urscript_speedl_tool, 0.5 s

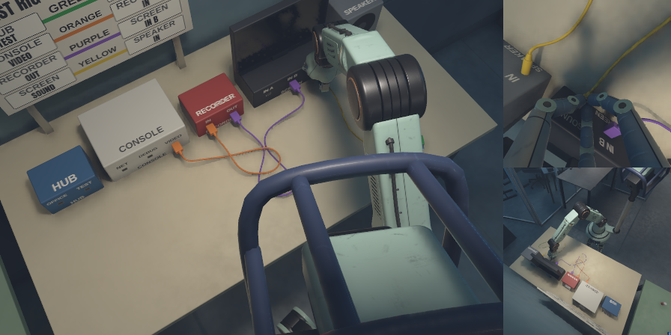R 159 1068 768, 2 96 29, -80 19 -57, 5, tips 0 -11 144, 9 4 146, -9 5 145. Base. Camera 1113, -2 90 43, 100 2 0

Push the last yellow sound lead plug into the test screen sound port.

speedl(in_tool([0.006, -0.004, -0.013, -0.01, 0.03, -0.09]), a=5)
rq_move(233)
set_thumb([0.000, -0.023, 0.005])
set_index([0.020, 0.020, 0.010])
set_middle([-0.009, 0.014, 0.002])
set_base([0.000, 0.000, 0.000])
